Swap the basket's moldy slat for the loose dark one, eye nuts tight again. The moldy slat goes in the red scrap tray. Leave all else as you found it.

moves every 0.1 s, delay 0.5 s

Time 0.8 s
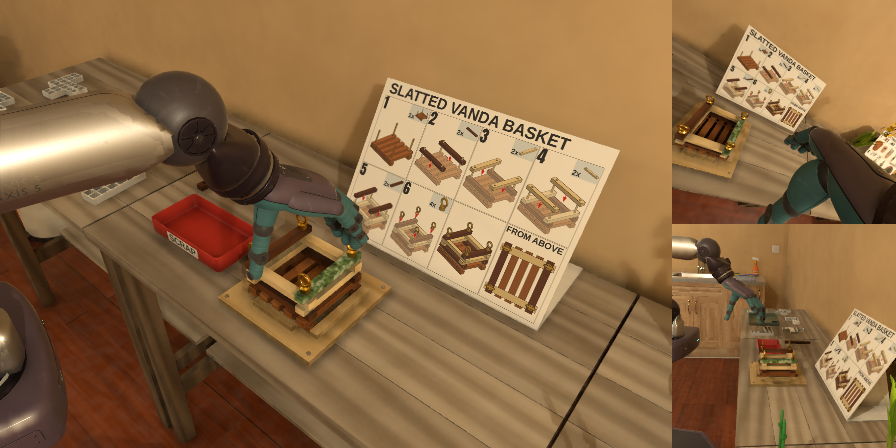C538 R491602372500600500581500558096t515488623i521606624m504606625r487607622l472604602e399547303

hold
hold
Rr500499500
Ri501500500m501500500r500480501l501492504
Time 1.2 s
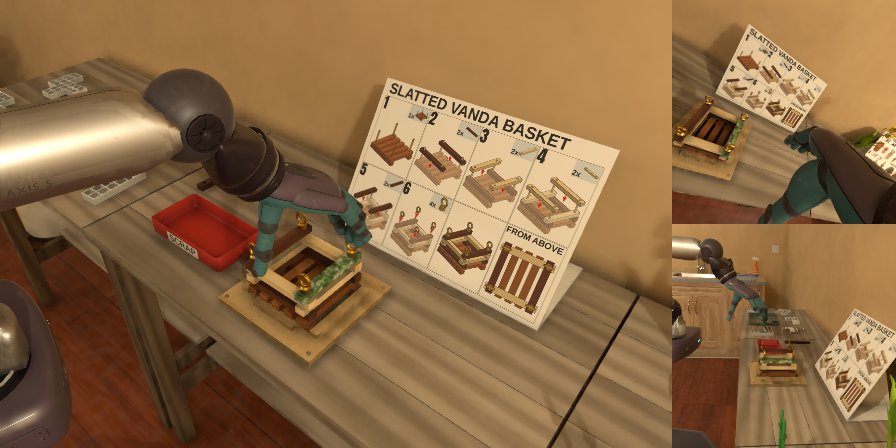C538 R492603374500600500581500558096t515488623i521606624m504606625r487607622l472604602e399547304

Ri502500500m502500500r501448487l503463506
Ri502500500r502438457l507439486
Rr502461448l506449460
Rr502488463l504476457
Rr501499488l500497473
Rr500500498l500500490
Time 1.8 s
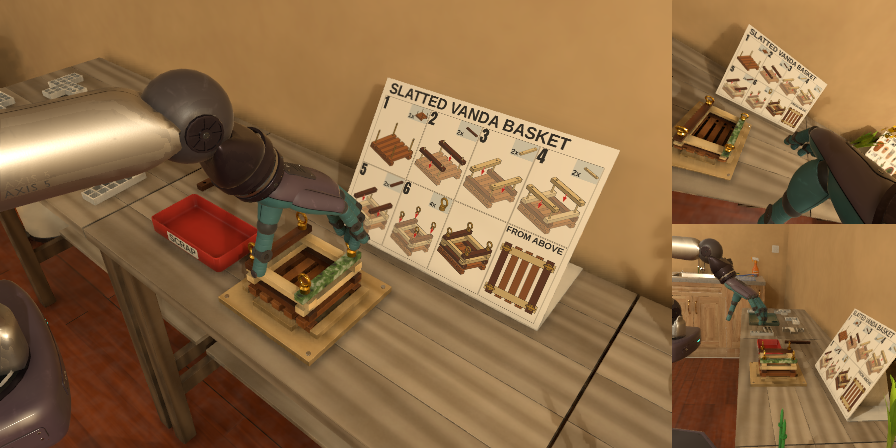C538 R492603374500600500581500558096t515488623i522605624m505606625r487592623l473598605e399547304

R499500501500503500500t500505501i500493501m500494500r500500497l500500496
R499504506498518502500t500512501i500485501m500488500e494482523
R499510512497535505500t500514501i500486501m500488500e492467548
R499514517496550508500t500513500i501489500m500488500e497461565
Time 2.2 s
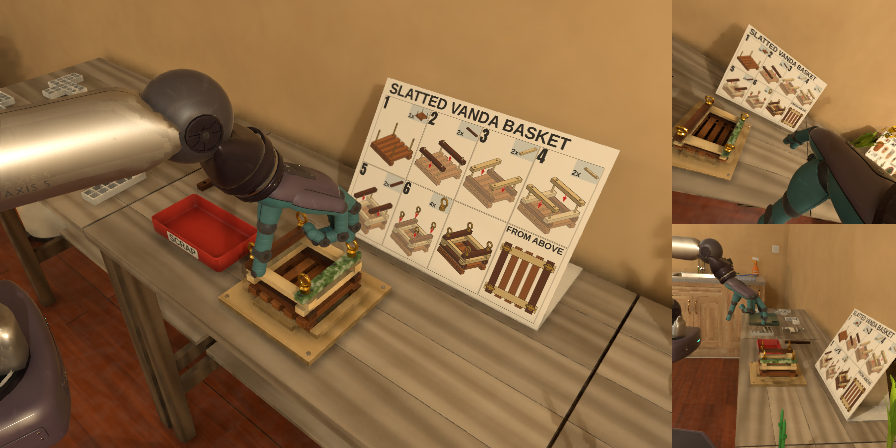C538 R492603374500600500581500558096t515488623i523606624m506606625r490540569l479538567e399547304

R499516519497557509500t500512500i501489500m500488500e500461581
R499515517498558509500t500513500i500490500m500488500e507470578
R499512515500555507500t500512500i500489500m500488500e521485553
R499511514501554507500t500511500i500495500m500489500e536499528
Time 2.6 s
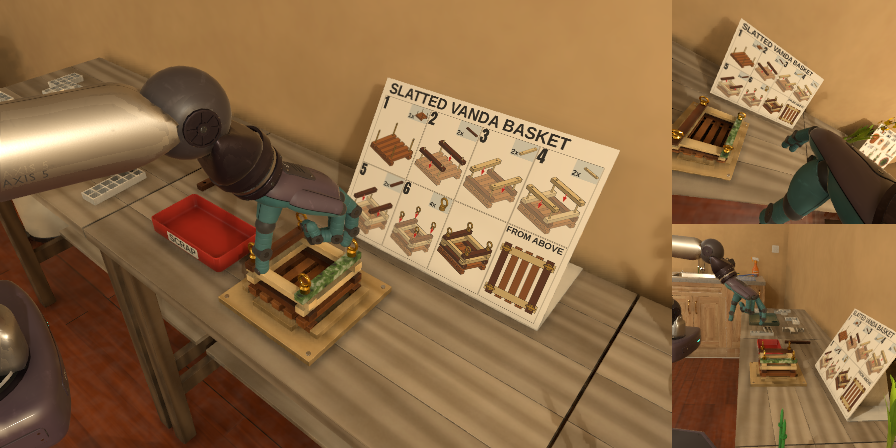C538 R492603374499600500585501553089t515494624i523597626m506600625r490540567l478539560e399545306

R499513513503556507500t500502500i500494500m500495500e547507516
R498516514504559508500t500502500m501496500e547509519
R497517515505561508500t500502500l500500499e544511520
R495517516507562507500t501514497i499493498m500493498r500501498l501501498e540512518
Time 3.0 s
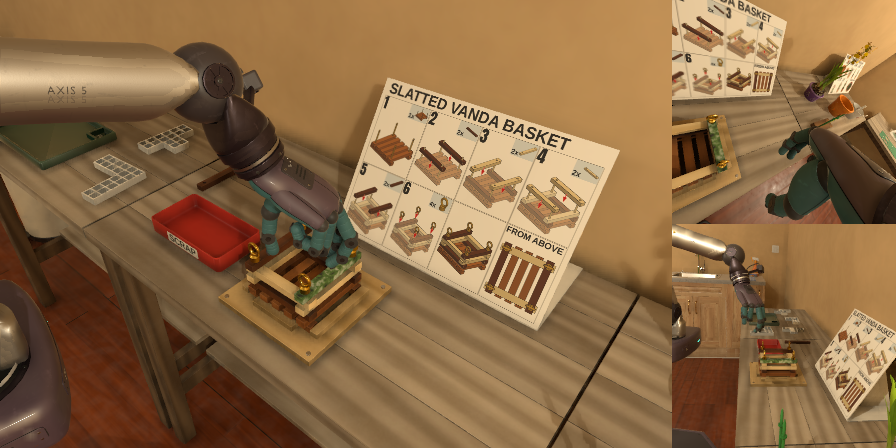C538 R491609380487599500599513494057t515511624i524582626m506584625r490540566l478539560e399532330

R494517516508563506500t500503499i500498499m500498499r500501500l501500500e534512514
R494517515509563504500t500498500i500502500m500501500e526510511
R493517516510563502500m500503501r500500501l500500501e518507509
R493518516510561500500e510504507
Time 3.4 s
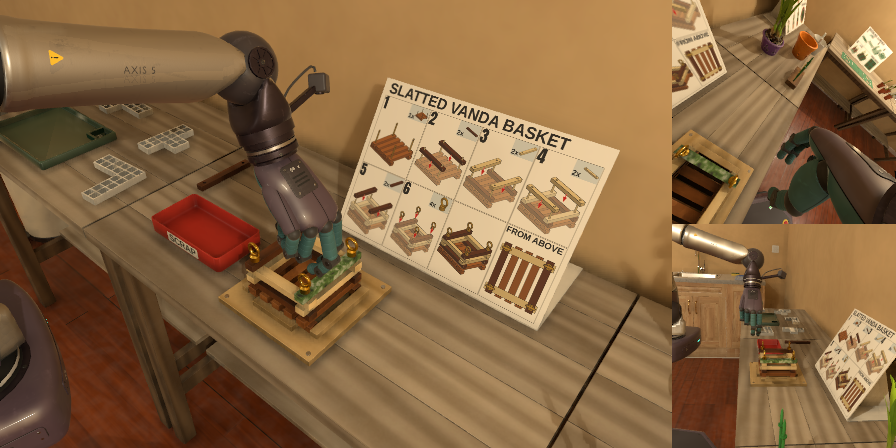C538 R491613385482597514573522436040t515518624i524573626m506574625r490540566l478539560e412533338

R492522516509558499500e504501509
R493525514508548498500e499498514
R495528509505531498500e499497516
R497524504e500498513
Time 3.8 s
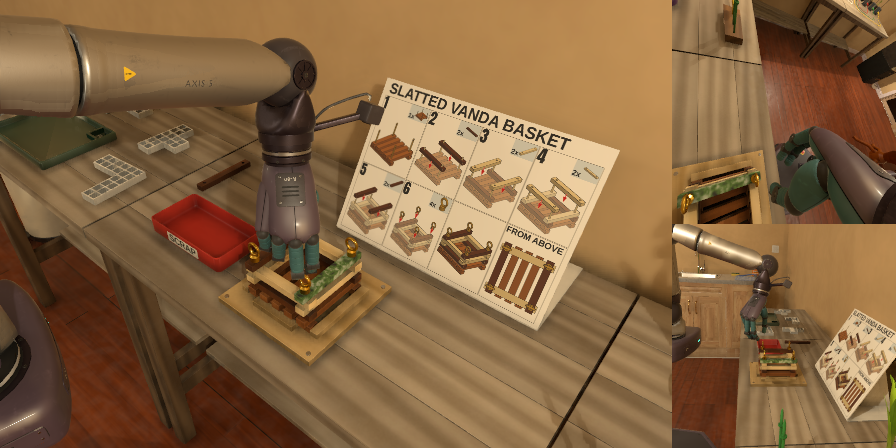C538 R489620392496594535500535406033t515523624i524572625m506571625r490541566l479539560e424537344

R499515500501505500500e501500508
R499506499e501500503
hold
hold
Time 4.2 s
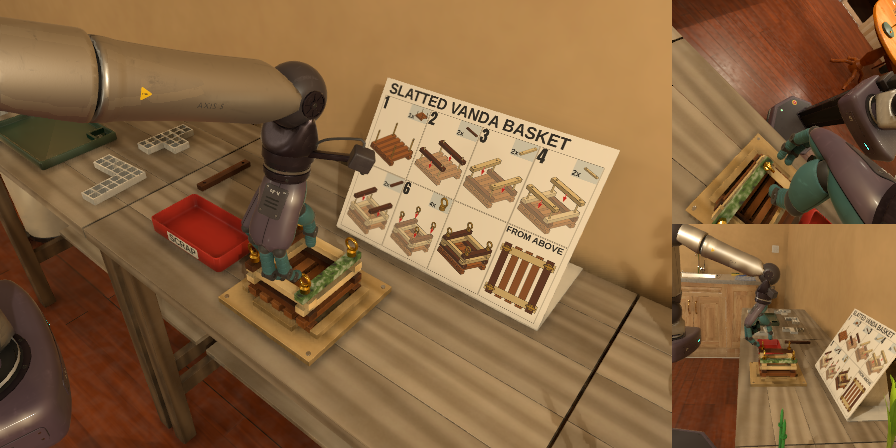C538 R488628398522590538446544428036t515521624i524573625m506572625r490540566l479539560e427537347

hold
hold
hold
hold
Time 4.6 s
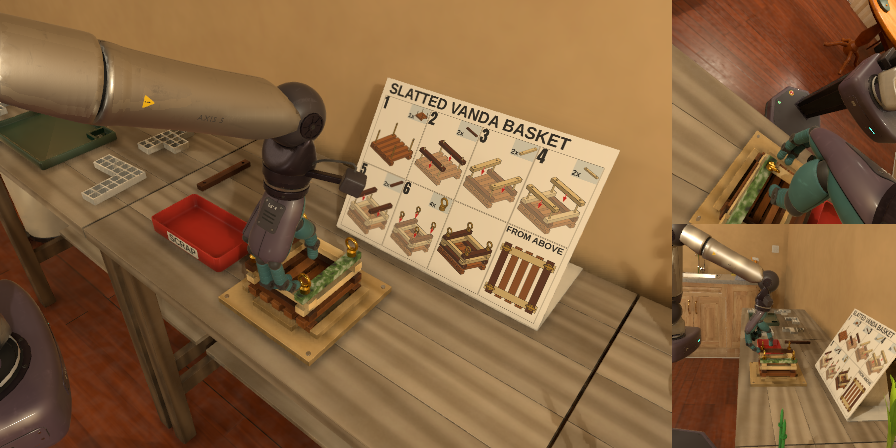C538 R488633399526589538441545434036t515521624i524573625m506572625r490540566l479539560e427537351

hold
R501507499e502501505
R502514498e504502508
R502518499
R501516499
R500510499
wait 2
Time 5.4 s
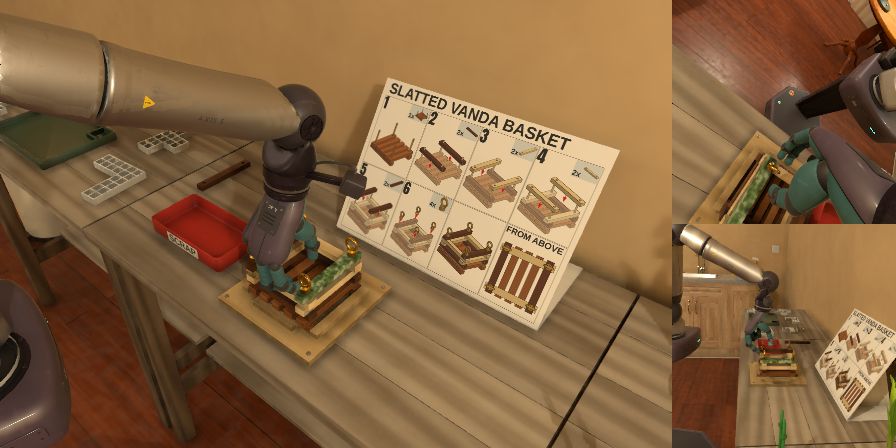C538 R488634398526589538440545434036t515521624i524573625m506572625r490540566l479539560e427537351

hold
Rt500504500i500496500m500495500
hold
Rt500504500i500496500m500495500
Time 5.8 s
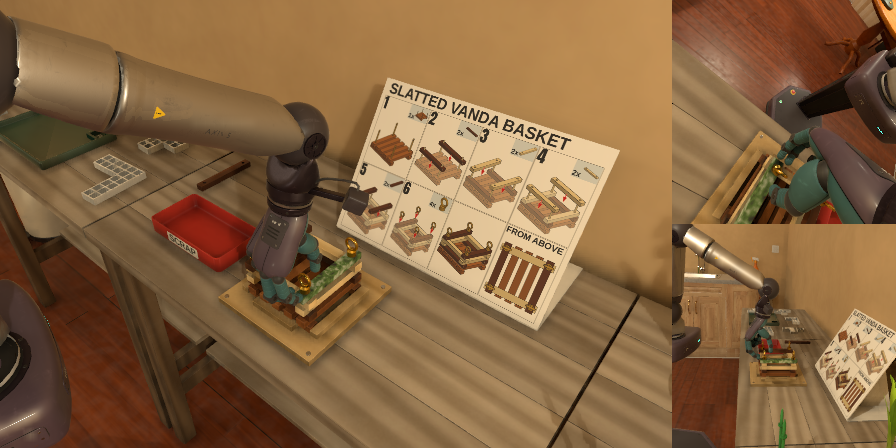C538 R489639398525589538441545433036t515521624i524573625m506572625r490540566l479539560e429538353

Rt500503500i500496500m500495500
Rt500503500i500496500m500495500
Ri500496500m500495500
Rt499503500i500496500m500495500
Rt499503500i500496500m500495500
